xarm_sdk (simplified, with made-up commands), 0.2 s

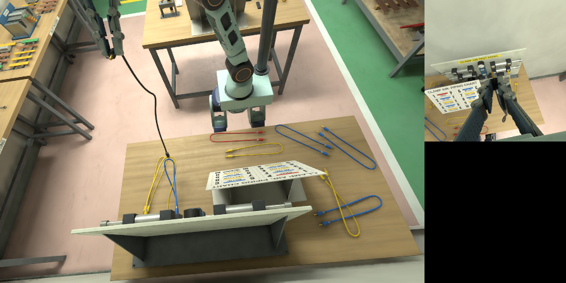R 347 -319 704, 68 -5 -74, 4 -99 10, 13. Base. Camera 737 -106 967, -46 -6 -89, 8 99 -11
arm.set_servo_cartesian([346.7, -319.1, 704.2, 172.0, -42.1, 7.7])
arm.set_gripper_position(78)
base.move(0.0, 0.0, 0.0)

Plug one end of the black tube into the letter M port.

arm.set_servo_cartesian([346.7, -319.1, 704.3, 172.0, -42.0, 7.7])
arm.set_gripper_position(3)
